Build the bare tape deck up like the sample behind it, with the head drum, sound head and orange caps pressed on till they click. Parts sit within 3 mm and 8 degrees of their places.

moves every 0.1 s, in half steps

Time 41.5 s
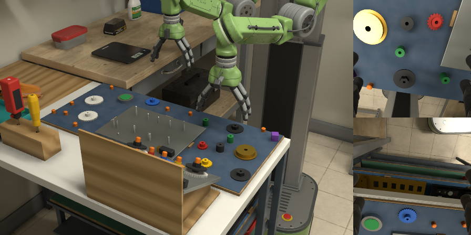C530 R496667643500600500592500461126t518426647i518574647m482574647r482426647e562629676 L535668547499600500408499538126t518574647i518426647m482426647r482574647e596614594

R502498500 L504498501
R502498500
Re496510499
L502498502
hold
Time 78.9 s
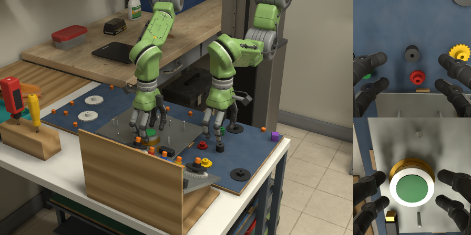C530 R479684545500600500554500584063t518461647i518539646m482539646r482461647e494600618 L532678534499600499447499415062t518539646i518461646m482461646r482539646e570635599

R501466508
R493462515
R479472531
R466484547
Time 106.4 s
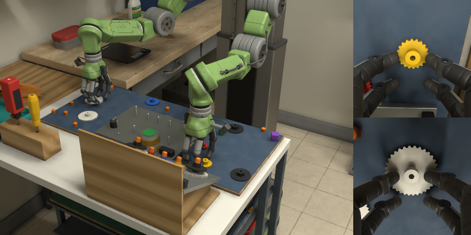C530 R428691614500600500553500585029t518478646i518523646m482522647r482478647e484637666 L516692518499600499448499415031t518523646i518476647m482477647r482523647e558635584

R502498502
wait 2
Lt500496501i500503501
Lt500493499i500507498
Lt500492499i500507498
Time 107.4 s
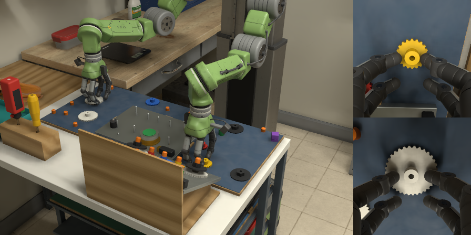C530 R428691614500600500553500584030t518478646i518523647m482522647r482478647e484637666 L516692518499600499448499415021t518517647i518479646m482477647r482523647e558635584

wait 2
Lt500496499i500506498
Lt500499499i500502499
Lt500501500i500499500m500499500r500501500
Lt500502500i500498500m500498500r500502500
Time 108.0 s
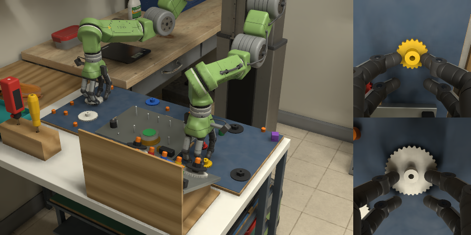C530 R428691614500600500553500585030t518478646i518523647m482522647r482478647e484637666 L516692518499600499448499415022t518517647i518479646m482477647r482523647e558635584

Lt500502500i500497500m500497500r500503500
Lt500503500
Li500499500m500500499r500500499
Li500501500m500502500r500498500
L502498500m500503500r500497500
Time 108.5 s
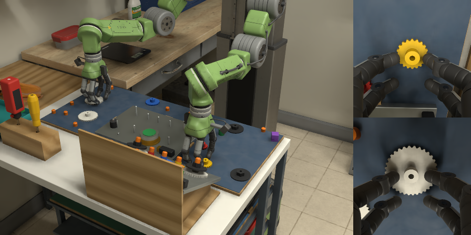C530 R428691614500600500553500584030t518478646i518523647m482522647r482478647e484637666 L516692518499600499448499415027t518520647i518477646m482475646r482525646e558635584

hold
L504496501t500502500
L506496501t500503500
hold
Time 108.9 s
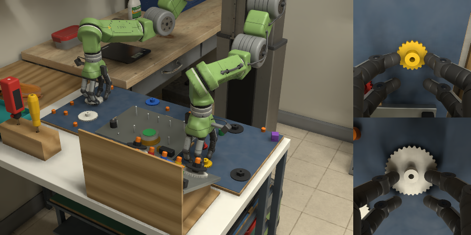C530 R428691614500600500553500584030t518478646i518523647m482522647r482478647e484637666 L517691518499600499448498415028t518522647i518478646m482477646r482523646e558635583

hold
L502498500
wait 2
Lt500494500i500503501
Lt500491498i500507498
Lt500491498
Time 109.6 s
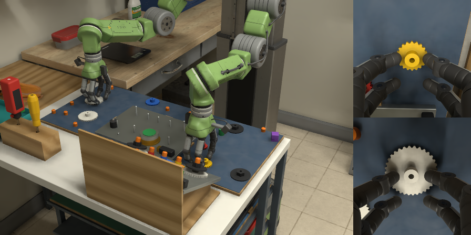C530 R428691614500600500553500584030t518478646i518523647m482522647r482478647e484637666 L517691517499600499448499415025t518520647i518479647m482477646r482523646e559634583

Lt500491498i500507498
Lt500492498i500507497
Lt500493499
Lt500493499
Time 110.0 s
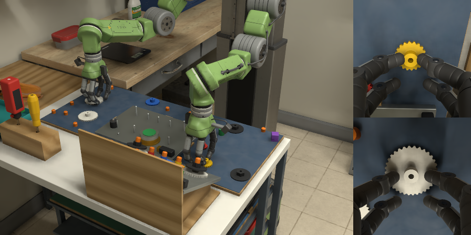C530 R428691614500600500553500584030t518478646i518523647m482522647r482478647e484637666 L517691517499600499448499415013t518512646i518483645m482477646r482523646e559634583

Lt500493499
Lt500492498i500507498
hold
hold
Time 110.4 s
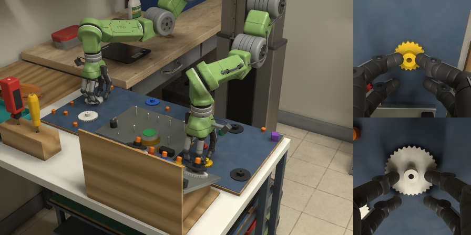C530 R428691614500600500553500584030t518478646i518523647m482522647r482478647e484637666 L517691517499600499448498415012t518510647i518482645m482477646r482523646e559634583

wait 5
Rt500506501i500496500
Rt500508499i500493498
Rt500509498i500493498
Rt500510497i500493498
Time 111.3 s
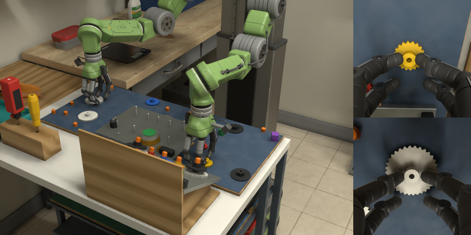C530 R428691614500600500553500585019t518484646i518519646m482522647r482478647e484637666 L517691517499600499448498415012t518510647i518482645m482477646r482523646e559634583

Rt500508498i500493498
Rt500507499
Rt500507499
hold
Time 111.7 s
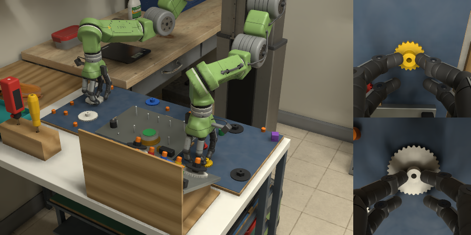C530 R428691614500600500553500585013t518488646i518518646m482522647r482478647e484637666 L517691517499600499448498415012t518510647i518482645m482477646r482523646e559634583

Rt500508498
hold
Ri500492497
hold
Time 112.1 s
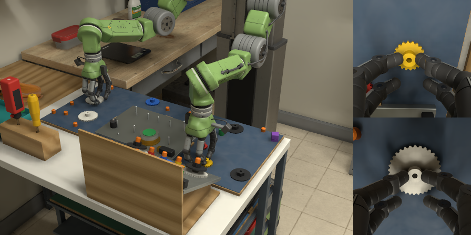C530 R428691614500600500553500585013t518490647i518519646m482522647r482478647e484637666 L517691517499600499448498415012t518510647i518482645m482477646r482523646e559634583

L504498503
L504490503
L502480502
L500462500
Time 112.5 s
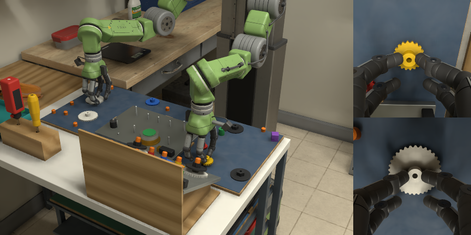C530 R428691614500600500553500585013t518490647i518519646m482522647r482478647e484637666 L517689518499600499448499415012t518510647i518482645m482477646r482523646e559635583

L499448504
L493446519
L482452536
L473470554
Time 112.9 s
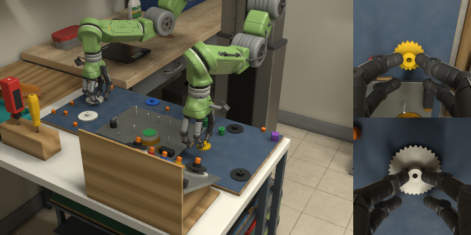C530 R428691614500600500553500585013t518490647i518519646m482522647r482478647e484637666 L514678522499600498448498415012t518510647i518482645m482477646r482523646e558634585

L467490567
L466500571
L464500569
L464500569
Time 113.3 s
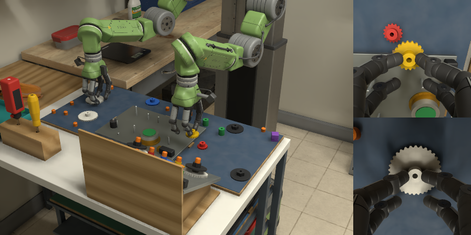C530 R428691614500600500553500585013t518490647i518519646m482522647r482478647e484637666 L506678538499600498448498415012t518510647i518482645m482477646r482523646e556638593

L464498571
L464496571502502500500
L464496571
L466498571
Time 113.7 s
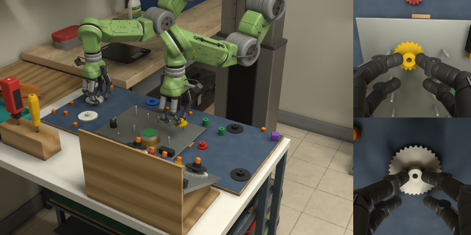C530 R428691614500600500553500585013t518490646i518519646m482522647r482478647e484637666 L498677553499600499447498415012t518510647i518482645m482477646r482523646e555640600

L468502570
L472510558
L478516547
L487516532502500500500
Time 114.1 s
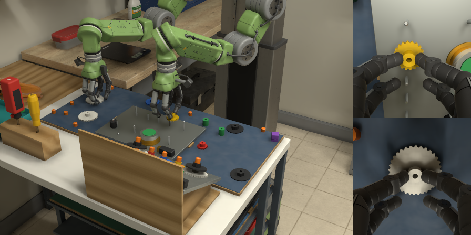C530 R428691614500600500553500585013t518490646i518519646m482522647r482478647e484637666 L492680565499600499447499415012t518510647i518482645m482477646r482523646e554641605

L493512519
hold
hold
L502498500
hold
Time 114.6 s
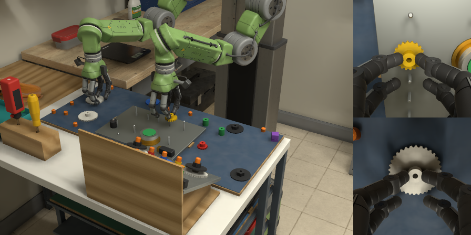C530 R428691614500600500553500585013t518490646i518519646m482522647r482478647e484637666 L491681567499600500447499415012t518510647i518482645m482477646r482523646e554642606

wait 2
L500500500
L500502500
L500502502
L500502502
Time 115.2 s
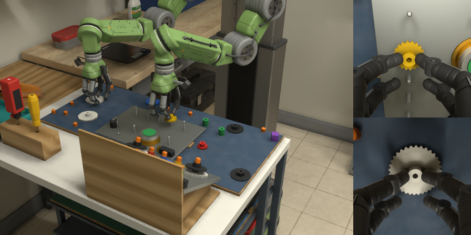C530 R428691614500600500553500585013t518490646i518519646m482522647r482478647e484637666 L491682566499600500447499415012t518510647i518482645m482477646r482523646e553642606

L500502502
hold
L502500500
hold
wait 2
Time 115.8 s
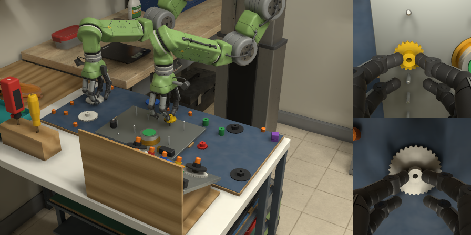C530 R428691614500600500553500585013t518490646i518519646m482522647r482478647e484637666 L490682566499600500447499415012t518510647i518482645m482477646r482523646e553642606

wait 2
L502500500
L502502500
L502504500
L502504500
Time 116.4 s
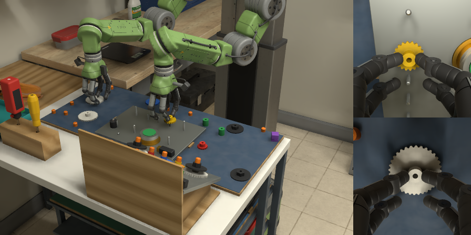C530 R428691614500600500553500585013t518490646i518519646m482522647r482478647e484637666 L490683566499600500447499415012t518510647i518482645m482477646r482523646e553642606

L502504500
L502506500
L502506500
L502506500
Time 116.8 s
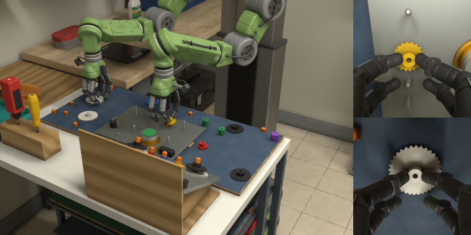C530 R428691614500600500553500585013t518490646i518519646m482522647r482478647e484637666 L490685566499600500447499415012t518510647i518482645m482477646r482523646e554642606

L502508500
L502508500
L502508500
L502506500
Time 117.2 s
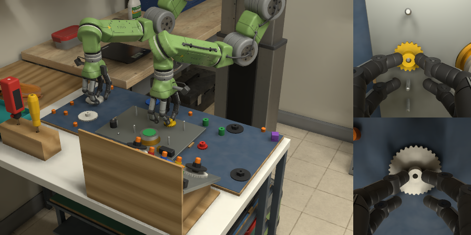C530 R428691614500600500553500585013t518490646i518519646m482522647r482478647e484637666 L490687567499600500447499415012t518510646i518481646m482477646r482523646e554642607

L504506501
L504508501
L502506500
L502504500
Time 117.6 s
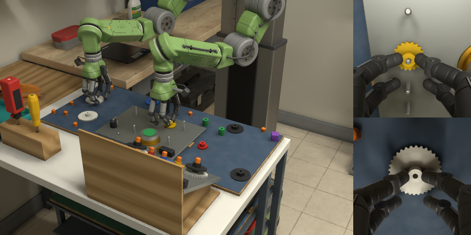C530 R428691614500600500553500585013t518490646i518519646m482522647r482478647e484637666 L490688567499600500447499415012t518510646i518481646m482477646r482523646e554643607

hold
L504502501
hold
hold
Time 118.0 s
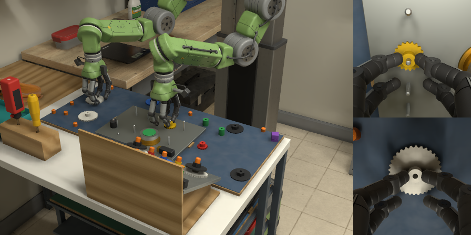C530 R428691614500600500553500585013t518490646i518519646m482522647r482478647e484637666 L490689567499600499447499415013t518510646i518481646m482477646r482523646e554643607

Lt500496498i500507498
Lt500499499i500502499
Lt500501500i500499500m500499500r500501500
Lt500501500i500499500m500498500r500502500
Lt500502500i500498500m500497500r500503500
Lt500503500i500498500m500497500r500503500
Lt500508500i500494500m500494500r500506500
Lt500514500
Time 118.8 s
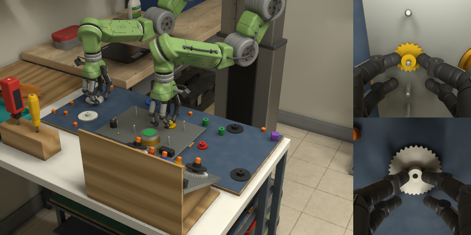C530 R428691614500600500553500585013t518490646i518519646m482522647r482478647e484637666 L490689567499600500447499415021t518514646i518478646m482474646r482527647e555643607

Li500496501m500498500r500502500
Lt500506500i500500501m500501500r500499500
Lt500501500m500503500r500497500
Lt500499500m500504500r500496500
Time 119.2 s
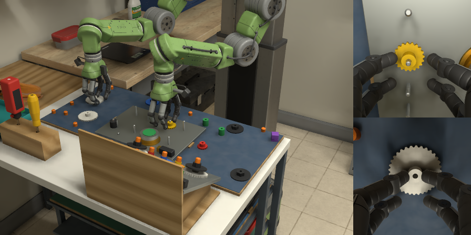C530 R428691614500600500553500585013t518490646i518519646m482522647r482478647e484637666 L490689567499600500447499415035t518525646i518475647m482472646r482528647e555643607

L502496500
L502490500
R502498500 L502482500r500499500
R502492500 L502470498
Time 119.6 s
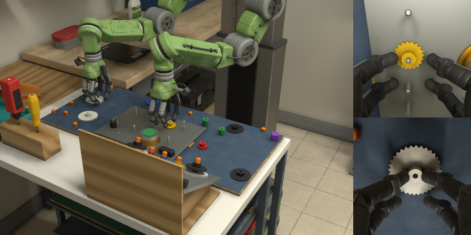C530 R428691614500600500553500585013t518490646i518519646m482522647r482478647e484637666 L490687566499600500447499415033t518524646i518475647m482475646r482525646e554643607

R502484500 L505460495
R502474500 L517464481
R502462500 L533472463
R504452499 L543484450
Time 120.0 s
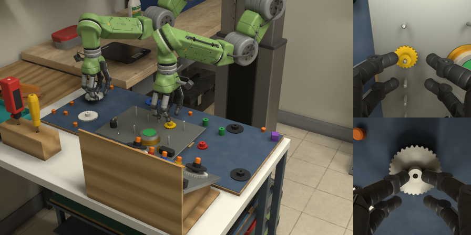C530 R428686614501600499554500584013t518490646i518519646m482522647r482478647e484635666 L494680562499600499447499415033t518524646i518475647m482475646r482525646e554641604

R509446493 L548494443
R528458480 L553498440
R548474467 L553498440
R561486459 L551498437
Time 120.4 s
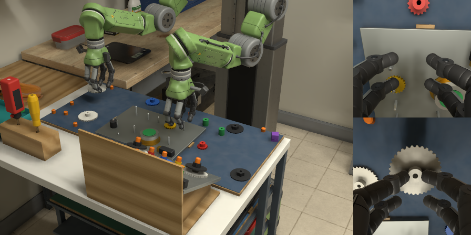C530 R434677610500600500554500584013t518490646i518519646m482522647r482478647e485633664 L504679549499600500447499415033t518524646i518475647m482475646r482525646e558641600

R566494456 L551498437
R568500455 L553498440
R569500453 L551498439
R568498455 L551498439
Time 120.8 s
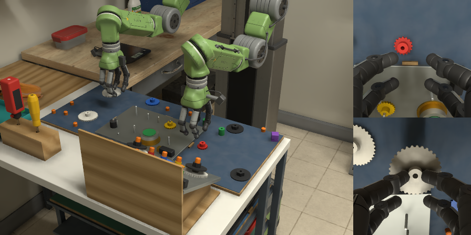C530 R449677599500600500553500584013t518490646i518519646m482522647r482478647e490633661 L515679535499600500447499415033t518524646i518475647m482475646r482525646e561639594

R568498457 L553498440
R566498454 L553496440
R567498452 L552496442
R567498452 L552500444
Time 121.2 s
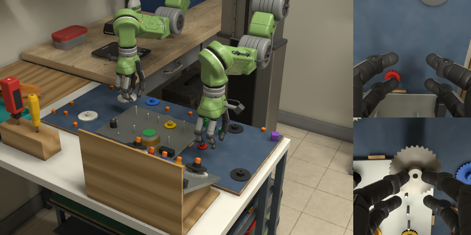C530 R463676589500600500553500584013t518490646i518519646m482522647r482478647e494633657 L527679521499600500447500415033t518524646i518475647m482475646r482525646e563636586

R564498454 L550506445
R566498456 L545514449
R568500457 L540520452
R568500457 L535522461496500499500
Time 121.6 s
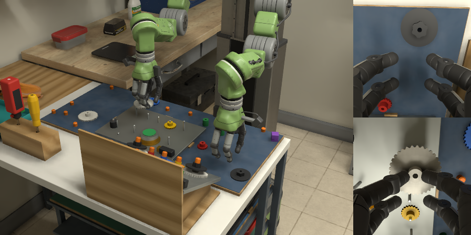C530 R476677580500600500553500584013t518490646i518519646m482522647r482478647e498633650 L536682510499600500447500415033t518524646i518475647m482475646r482525646e566633579

R566498454 L527520472
R564498454 L517514483
R562496456 L510508491
R560496457 L504502499
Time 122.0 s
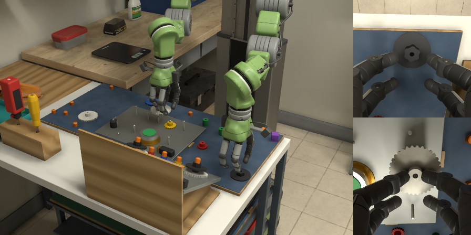C530 R493677567500600500554500584013t518490646i518519646m482522647r482478647e503630642 L541686504499600499447499415033t518524646i518475647m482475646r482525646e568632577

R559496459
R555498464
R547498471
R538500476
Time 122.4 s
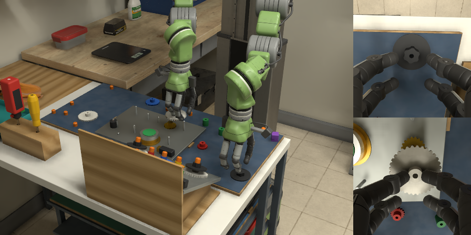C530 R505677559500600500553500584013t518490646i518519646m482522647r482478647e507627635 L542686504499600499447499415033t518524646i518475647m482475646r482525646e568633577

R532502481
R522502487
R513500492
hold
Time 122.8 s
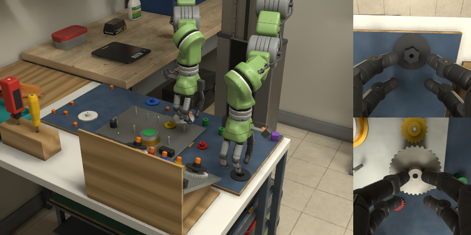C530 R510677555500600500554500584013t518490646i518519646m482522647r482478647e509625632 L542686504499600499447499415033t518524646i518475647m482475646r482525646e568633577

R502498502
hold
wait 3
R497498504
L497496504
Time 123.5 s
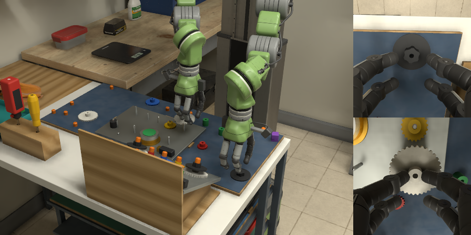C530 R510677555500600500553500585013t518490646i518519646m482522647r482478647e509625632 L542686504499600499447499415033t518524646i518475647m482475646r482525646e568633577

R497496504
hold
hold
R501502504500502500500
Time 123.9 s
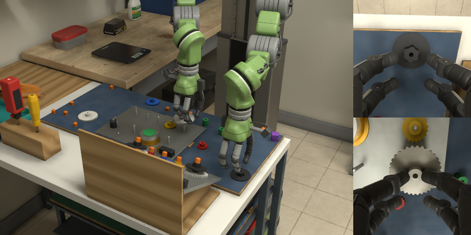C530 R510677555500600500554500584013t518490646i518519646m482522647r482478647e509625632 L541686504499600499447499415033t518524646i518475647m482475646r482525646e568632577

R501504504
R499504504500504500500
R499504504500504500500
R501504504500504500500
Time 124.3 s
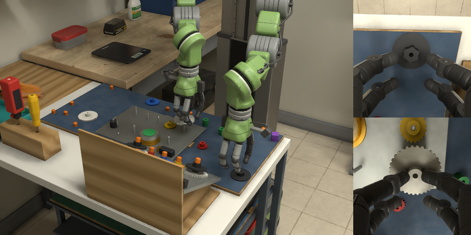C530 R510678555500600500556500583013t518490646i518519646m482522647r482478647e509625632 L541686504499600499447499415033t518524646i518475647m482475646r482525646e568632577

R501502504500504500500
R502500502
hold
hold
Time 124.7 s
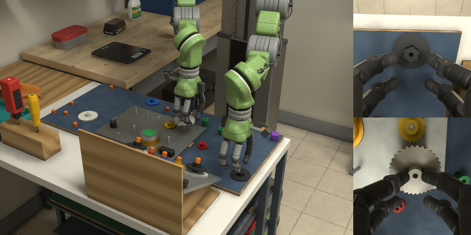C530 R510679555500600500557500582013t518490646i518519646m482522647r482478647e509625632 L541686504499600499447499415033t518524646i518475647m482475646r482525646e568632577

R499498504
hold
hold
R500500502
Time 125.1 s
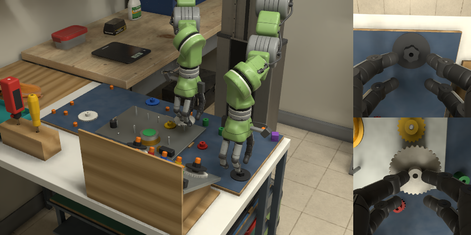C530 R510679555500600500557500582013t518490646i518519646m482522647r482478647e509625632 L541686504499600499447499415033t518524646i518475647m482475646r482525646e568632577

hold
R499500504
R499502504
R499504504
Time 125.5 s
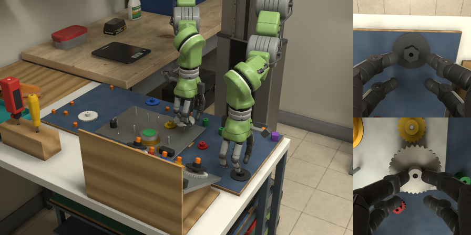C530 R510680555500600500557500582013t518490646i518519646m482522647r482478647e509625632 L541686504499600499447499415033t518524646i518475647m482475646r482525646e568632577

R500506502
R500506502
R499506504
R499506504
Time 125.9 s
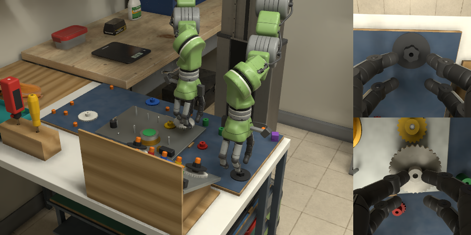C530 R510681555500600500557500582013t518490646i518519646m482522647r482478647e509626632 L541686504499600499447499415033t518524646i518475647m482475646r482525646e568632577

R499506504
R500506502
R502506502
R502506502
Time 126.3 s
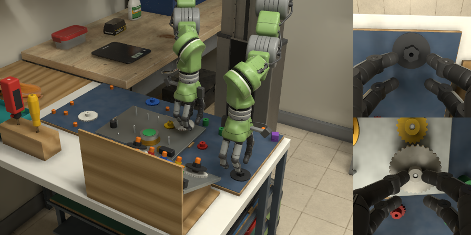C530 R510683555500600500557500582013t519490646i518519646m482522647r482478647e509626632 L541686504499600499447499415033t518524646i518475647m482475646r482525646e568632577

R499506504
R499506504 L502498502
R501508504
R502508502
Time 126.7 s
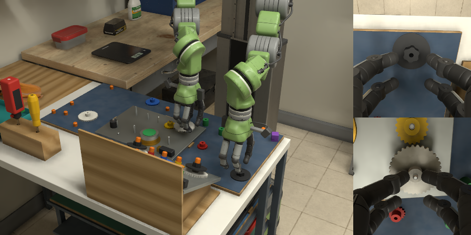C530 R510685555500600500557500582013t519490646i518519646m482522647r482478647e509627632 L541686504499600499447499415033t518524646i518475647m482475646r482525646e568632577

R499506504
R499506504
R501508504
R501506504
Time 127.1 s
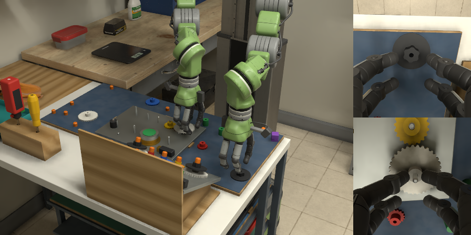C530 R510687555500600500557500582013t519490646i518519646m482522647r482478647e509627632 L541686504499600499447499415033t518524646i518475647m482475646r482525646e568632577

R501506504
R499506504
R500506502
hold
